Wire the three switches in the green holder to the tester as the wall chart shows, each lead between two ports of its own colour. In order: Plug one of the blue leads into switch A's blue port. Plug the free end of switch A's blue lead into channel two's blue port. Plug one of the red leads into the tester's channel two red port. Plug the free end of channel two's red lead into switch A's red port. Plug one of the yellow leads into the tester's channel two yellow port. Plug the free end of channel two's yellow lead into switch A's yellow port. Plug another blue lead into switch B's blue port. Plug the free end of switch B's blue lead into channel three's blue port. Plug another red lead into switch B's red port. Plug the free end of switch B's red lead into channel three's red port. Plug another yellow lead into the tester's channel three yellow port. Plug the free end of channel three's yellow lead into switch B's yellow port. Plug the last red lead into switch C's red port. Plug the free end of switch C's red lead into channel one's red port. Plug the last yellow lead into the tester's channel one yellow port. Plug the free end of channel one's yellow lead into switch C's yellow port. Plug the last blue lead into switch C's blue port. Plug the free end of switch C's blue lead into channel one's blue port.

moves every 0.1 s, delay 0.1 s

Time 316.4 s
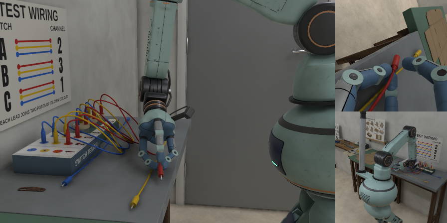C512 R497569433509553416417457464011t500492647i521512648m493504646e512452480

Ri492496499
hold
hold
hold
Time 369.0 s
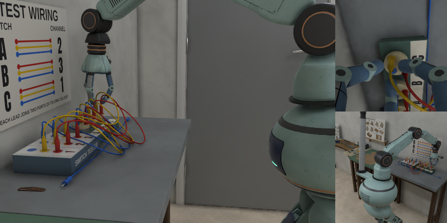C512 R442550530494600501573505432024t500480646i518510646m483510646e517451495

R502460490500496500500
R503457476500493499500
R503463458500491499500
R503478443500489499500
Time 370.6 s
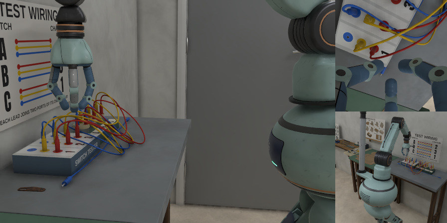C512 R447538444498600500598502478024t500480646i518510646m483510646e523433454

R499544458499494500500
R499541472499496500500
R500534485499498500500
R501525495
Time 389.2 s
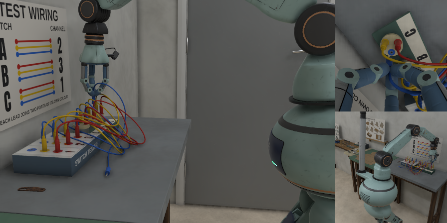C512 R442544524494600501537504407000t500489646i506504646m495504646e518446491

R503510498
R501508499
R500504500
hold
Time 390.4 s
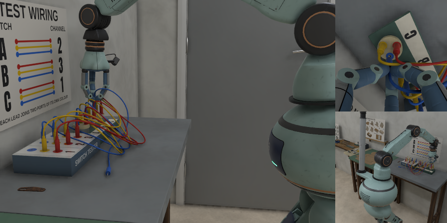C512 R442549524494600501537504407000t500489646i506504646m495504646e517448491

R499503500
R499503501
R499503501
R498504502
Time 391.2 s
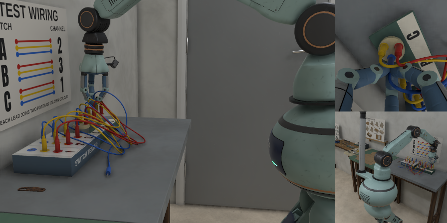C512 R441551524494600502537504407000t500489646i505504646m495504646e516450492

hold
R499509500
hold
hold
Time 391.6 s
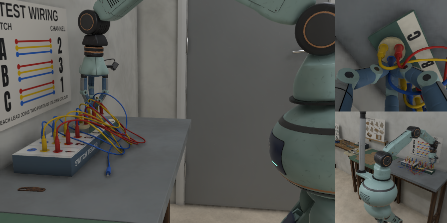C512 R441552524494600502537504407000t500489646i505504646m495504646e516451492

R499501501
hold
hold
hold
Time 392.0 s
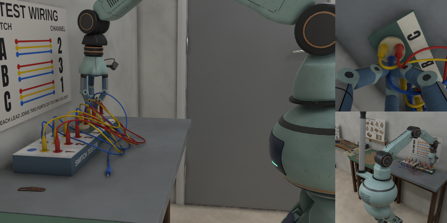C512 R441552524494600501537504407000t500489646i505504646m495504646e516451492

R500500500
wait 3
R499501501m510493493
R500504500t500504497i496496496m504496496
R500507500t500497499i505502499m494502499
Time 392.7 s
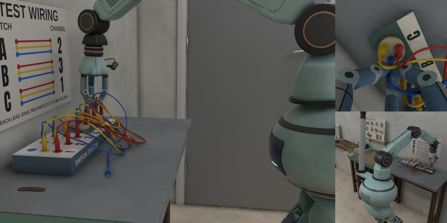C512 R441552524494600501537504407000t500489646i505504646m495504646e516450492

Rt500492501i511506501m488506501
Rt500492501i513506502m487506501
Rt500493501i513506502
Rt500498500i509504501m496502500
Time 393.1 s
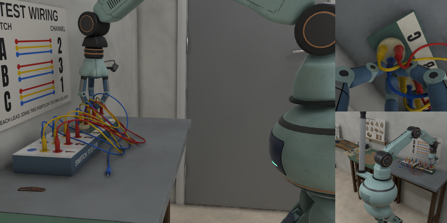C512 R441554524494600501537503407016t500482646i513508646m486508646e516451492

Ri506503501m499501501
hold
R500499501
R500497501i501500501
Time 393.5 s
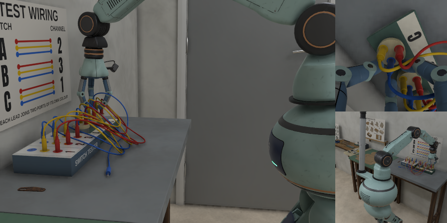C512 R441554524494600501537504407027t500480646i520512647m482510647e516451492

R500492501
R500486501i499499500
R501475500500501500500i498498500
R502463496499503499500i498497499
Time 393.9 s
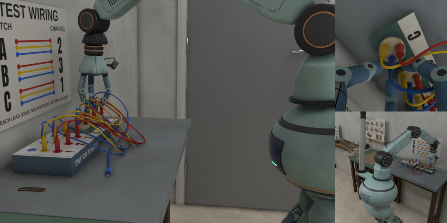C512 R441551524494600501537504407027t500480646i521512648m482510647e516450492

R504453484499510499500i498498499
R508453470499517499500i498499499
R513466455499523498500i498500500
R515482446498528498500
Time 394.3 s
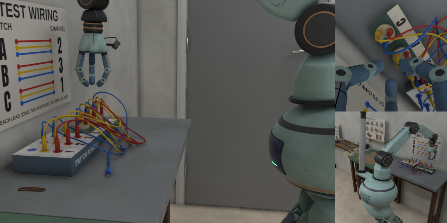C512 R443532517494600501523502403025t500480646i519510647m482510647e522439487

R515493440498530498500
R517498436498530498500
R519504436497528498500
R521509438497527498500
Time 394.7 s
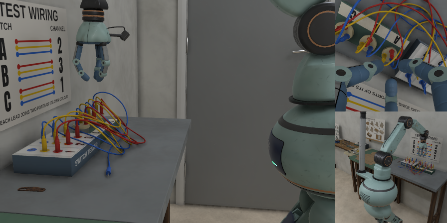C512 R449527496497600501486501401024t500480646i517510647m482510647e529428475

R522513439498526497500
R521516441498524498500
R519522442498523498500
R517530445498522498500
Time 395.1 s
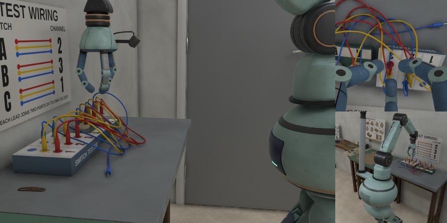C512 R459532466499600499445499417024t500480646i517510647m482510647e533423465

R514540451498519499500
R512547457498516499500
R509546471498511499500
R507542483499507500500
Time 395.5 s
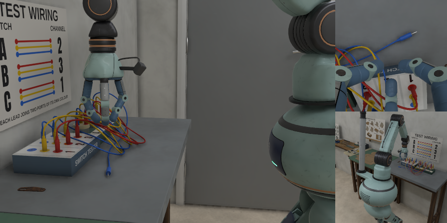C512 R466548444501600497424499436024t500480646i517510647m482510647e528427456

R504532493
R502522499499501500500
R501511501
hold
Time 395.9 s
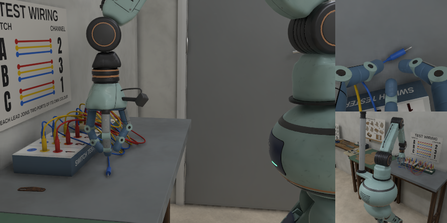C512 R468563439501600496419499441024t500480646i517510647m482510647e522434453

R500500500
hold
Rt500503501i503501500m503498501
hold
Rt500504500i503502499m503498500
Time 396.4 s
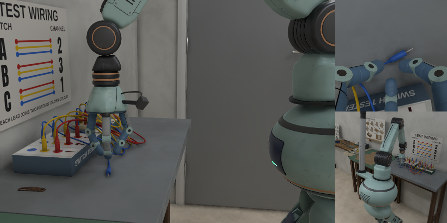C512 R468564439501600496419499441023t500481647i518510647m483510648e522435453

Rt500505500i502502500m504497499
Rt500504499i502502499
Ri503502500
Ri503502500
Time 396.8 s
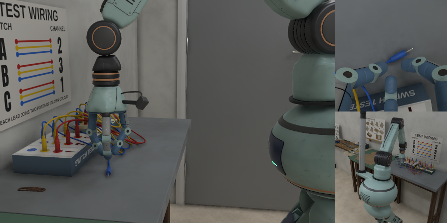C512 R468564439501600496419499441019t500486647i521512646m487507647e522435453

Ri504502500
Ri504502500
Ri504502500
Ri505502501
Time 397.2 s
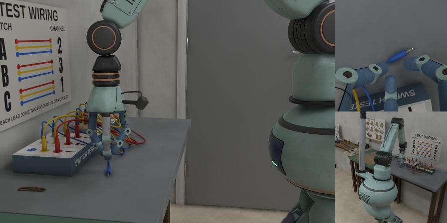C512 R468564439501600496419499441021t500487646i525515646m488507647e522435453

Ri505503501
Ri505503500
R500502500
R499511501i504502500
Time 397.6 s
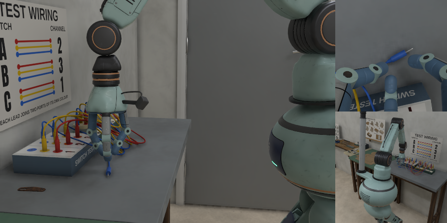C512 R468564439501600496419499441025t500487646i531518647m488507647e522435453

R498519501i504503500
R498519500500499501500i504502500
R499513500
R501508500
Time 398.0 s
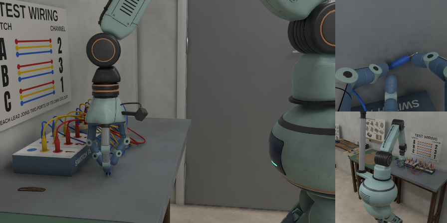C512 R467571440501600496420498440029t500487646i535520647m488507647e519438453

hold
R500502500
hold
Ri500501501
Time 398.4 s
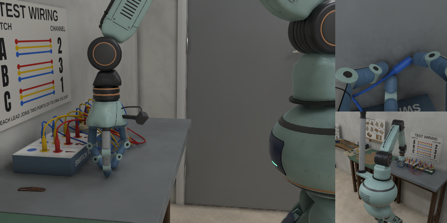C512 R467572440500600496420498440029t500487646i536520646m488507647e518440453

hold
Rt500504500m503499500
Ri499500500
Ri498499500
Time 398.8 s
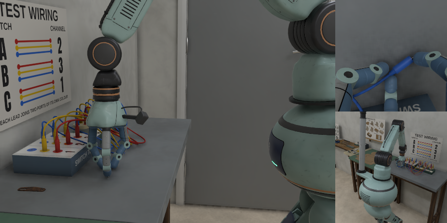C512 R467572440500600496420498440028t500489646i537521647m489506647e518440453

Rt500502500i497498500m503498500
Ri496497499
hold
Rt500502500i495496499m502499499
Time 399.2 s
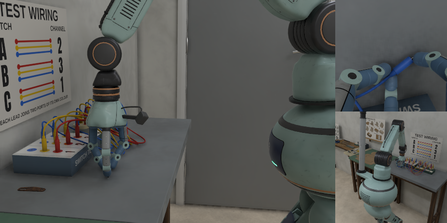C512 R467572440500600496420498440025t500491647i536521647m491505647e518440453

Rt500503500m503498498
Rt500504500m505498498
Rt500504499i497497500m505497497
hold
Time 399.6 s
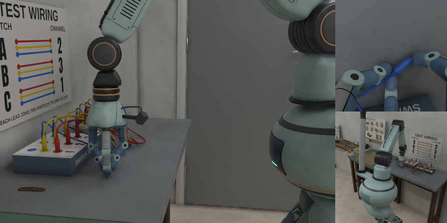C512 R467572440500600496420498440022t500492647i535520646m492504647e518440453

Rt500502498m505497498
Rt500500498
R501501501498500499500t500500497
R501499502486500497500
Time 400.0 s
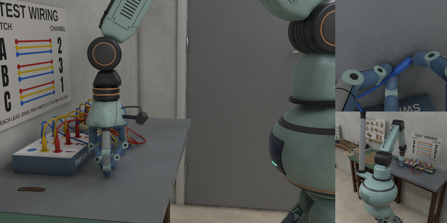C512 R467572439500600495420497440021t500492646i535520646m494504646e518440453

R500497503474500496500m501499498
R498496504469500497500t500500501m498501500
R498497503468500497500t500500502m497501501
R500500499503500500500
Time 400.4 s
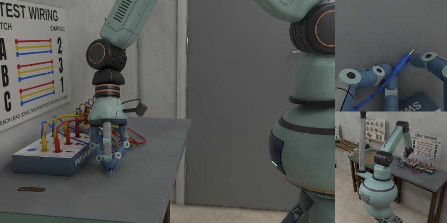C512 R468571440506592460419481444018t500492645i533518646m495503645e515442463

hold
hold
hold
hold
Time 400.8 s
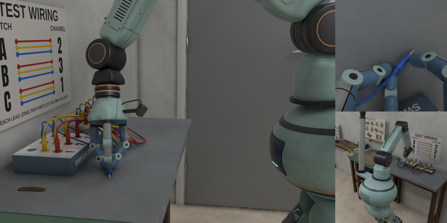C512 R468571439505595468419485443019t500492647i533517646m493504647e516442462

R500500500
R500500499497500500500
R500500501487500499500
R499500503477500498500
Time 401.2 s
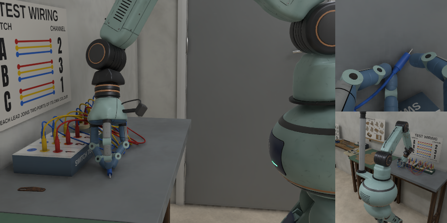C512 R468571439505593464420483443020t500492647i533517646m493504647e515442462

R498499504471500497500
R498498503468500497500
R499499503467501497500
R499500504470501497500
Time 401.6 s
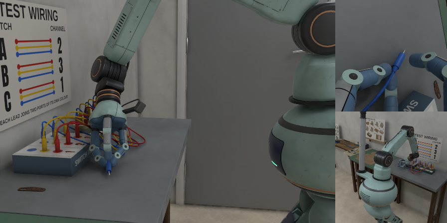C512 R467570440509570429418465454020t500492647i533517646m493504647e510452474

R499500503482500499500
hold
hold
R501501500
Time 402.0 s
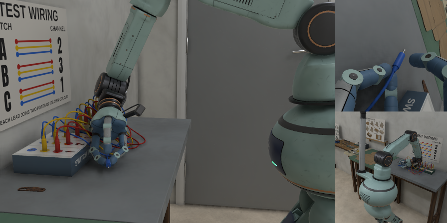C512 R467570440510554416418457463020t500492647i533517646m493504647e507463481

hold
hold
hold
Ri493497502
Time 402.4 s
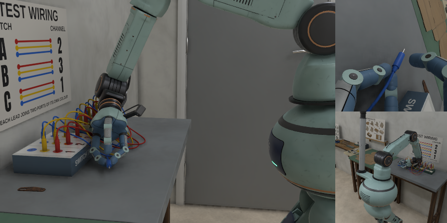C512 R467570440510554416418457463020t500492647i533517646m493504647e507463481

hold
Ri493497502
Ri491496501
Ri491495500
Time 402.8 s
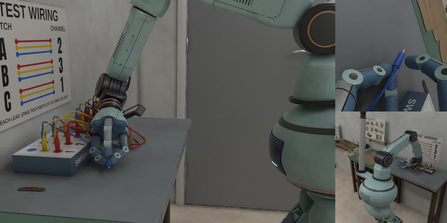C512 R467570440510554416418457463015t500492647i526515648m493504647e507463481

Ri490494499
Ri490494498
hold
hold
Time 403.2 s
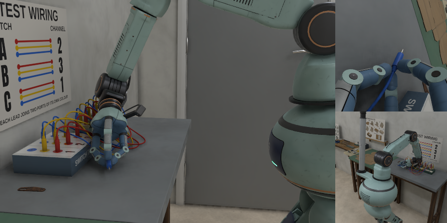C512 R467570440510554416418457463007t500492647i515508648m493504647e507463481

Ri496498499
hold
Rt500501499
Ri499500500m505497500
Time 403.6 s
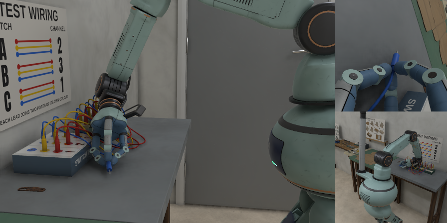C512 R467570440510554416418457463004t500492647i512507647m493504647e507463481

R500498500t500502499i497498498m503498498
R500497500t500506498i492496496m507496496
Rt500509496i488493493m511494492
Rt500509495i488493493
